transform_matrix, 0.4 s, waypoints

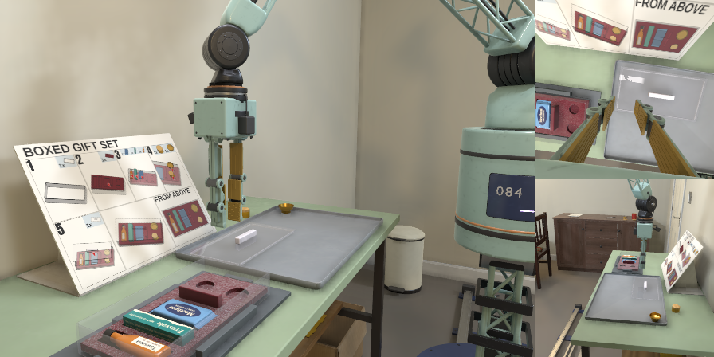R 645 -545 110, 2 0 -100, -100 -2 -2, 49. Base. Camera 1323 -53 328, -85 -49 -17, -50 87 -1
matrix: 0.017 -1.000 0.018 0.645 -1.000 -0.017 -0.004 -0.545 0.005 -0.018 -1.000 0.110; gripper: 0.049
base: 0.000 0.000 0.000

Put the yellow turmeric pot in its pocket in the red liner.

matrix: 0.016 -1.000 -0.002 0.493 -1.000 -0.016 -0.002 -0.593 0.002 0.002 -1.000 0.110
